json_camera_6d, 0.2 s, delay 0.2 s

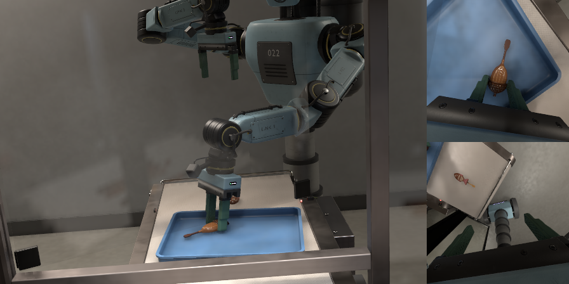R 18 -196 1685, 8 96 26, -70 -13 70, 110. L 7 187 1350, -6 98 17, -53 -17 83, 41. Camera 547, -8 -96 -26
{"right": {"position": [0.018, -0.196, 1.685], "rotation": [-0.705, 0.239, -0.668, -0.704, -0.126, 0.699], "gripper": 0.110}, "left": {"position": [0.007, 0.187, 1.350], "rotation": [-0.846, 0.034, -0.532, -0.529, -0.174, 0.830], "gripper": 0.041}}

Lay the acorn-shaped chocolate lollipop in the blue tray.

{"right": {"position": [0.018, -0.196, 1.685], "rotation": [-0.705, 0.239, -0.668, -0.704, -0.125, 0.699], "gripper": 0.110}, "left": {"position": [0.006, 0.188, 1.351], "rotation": [-0.846, 0.033, -0.532, -0.529, -0.174, 0.831], "gripper": 0.055}}
